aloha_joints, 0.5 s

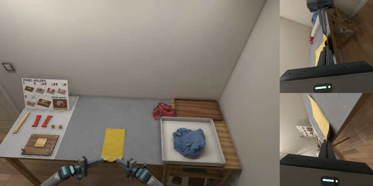R joints 17 43 -39 133 -137 42 -58, 515 -52 50, 52 77 -37, -56 -1 -83, 3. L joints 13 42 -34 135 -135 43 -61, 512 68 51, 54 -76 -36, -56 -1 -83, 3. Torso joints 640. Base. Camera -75 -227 1349, 71 3 -70, 5 -100 2
[0.222, 0.738, -0.586, 2.348, -2.363, 0.758, -1.062, 0.02, 0.301, 0.750, -0.685, 2.327, -2.390, 0.729, -1.014, 0.02, 0.640, 0.000, 0.000, 0.000]

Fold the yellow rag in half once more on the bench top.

[0.571, 0.710, -0.556, 2.335, -2.041, 1.129, -0.774, 0.00, 0.627, 0.723, -0.650, 2.306, -2.042, 1.070, -0.769, 0.00, 0.640, 0.000, 0.000, 0.000]
